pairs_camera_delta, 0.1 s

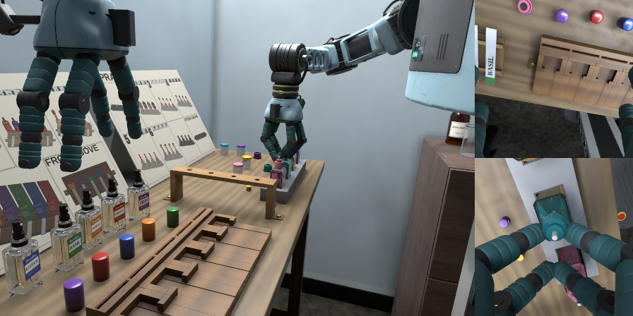R 104 -10 839, -4 96 27, 80 19 -56, 12, tips 18 -13 130, 19 15 130, -19 6 131, -19 -5 131. L -149 -20 357, -4 96 27, 13 -26 96, 112, tips 19 66 131, 19 -66 131, -19 -66 131, -19 66 131. Base. Camera 301, 4 -96 -27

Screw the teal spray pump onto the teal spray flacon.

R: position x=-6 y=-1 z=+6 rotation rx=-1.3 ry=+25.4 rz=+7.4 grip=-12 thumb thumb_x=+0 thumb_y=+9 thumb_z=-4 index index_x=+0 index_y=-15 index_z=-6 middle middle_x=+0 middle_y=-17 middle_z=-9 ring ring_x=+0 ring_y=+17 ring_z=-9 | L: position x=+0 y=+0 z=+0 | base forward=+0 left=+0 turn_left=+0.0
